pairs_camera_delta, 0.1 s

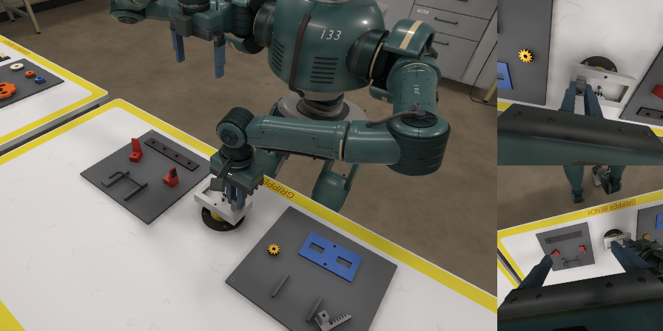R -113 -233 758, -3 73 68, 80 42 -42, 110. L -28 81 763, -3 73 68, -80 -42 42, 16. Base. Camera 1459, 3 -73 -68

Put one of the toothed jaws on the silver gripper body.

R: position x=+0 y=+0 z=+0 | L: position x=+0 y=+0 z=+0 rotation rx=+0.0 ry=-0.1 rz=+0.2 grip=-16 | base forward=+0 left=+0 turn_left=+0.0
